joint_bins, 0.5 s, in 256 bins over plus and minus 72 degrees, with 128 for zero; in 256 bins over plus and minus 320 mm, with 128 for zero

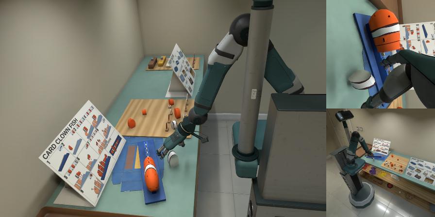R joints -89 27 133 -20 -46, 85 461 913, 44 17 -88, -55 83 -12, 96, tips 15 -9 124, 24 104 125, 7 104 125. Torso joints 673. Base. Camera -714 297 1637, 83 19 -52, 17 -98 -9

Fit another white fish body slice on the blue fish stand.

128 142 126 116 128 171 128 132 128 128 123 128 128 123 128 128 128 128 128
